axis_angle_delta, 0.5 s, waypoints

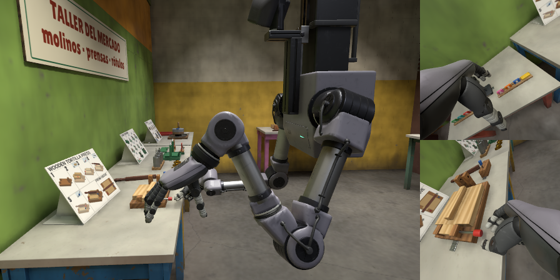R 534 -424 46, 82 19 -54, 0 -94 -34, 27, tips 15 26 124, 22 68 125, 5 68 125, -11 40 66, -27 38 59. L 464 308 302, 4 -1 -100, -100 0 -4, 96, tips 15 12 123, 26 -106 124, 5 -106 125, -16 -106 122, -40 -102 103. Base. Camera 409 881 566, -4 -99 -17, -100 4 -1

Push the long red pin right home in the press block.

right position: 0.0 1.2 0.2; rotation: -0.50 0.85 0.16 21.5; thumb: 0.0 0.0 0.0; index: 0.0 0.0 0.0; middle: 0.0 0.1 -0.1; ring: 0.0 0.0 0.0; little: 0.0 0.0 0.0
left position: 0.0 0.0 0.0; rotation: -0.36 0.44 -0.82 0.2; thumb: 0.0 0.0 0.0; index: 0.0 0.0 0.0; middle: 0.0 0.0 0.0; little: 0.0 0.0 0.0
base: 0.0 0.0 0.0
